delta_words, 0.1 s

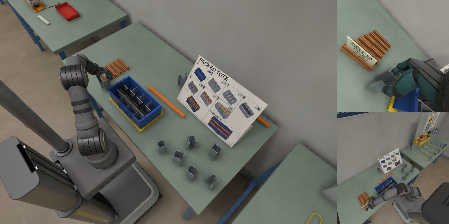R -375 945 806, -11 99 -8, 80 14 58, 29, tips 13 18 104, 17 59 105, 4 60 105. Base. Camera 1031, 0 85 52, 100 0 0

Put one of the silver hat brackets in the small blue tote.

R up 9 tipaway 0 close 15t501520495i500487497m500493498 B500500500
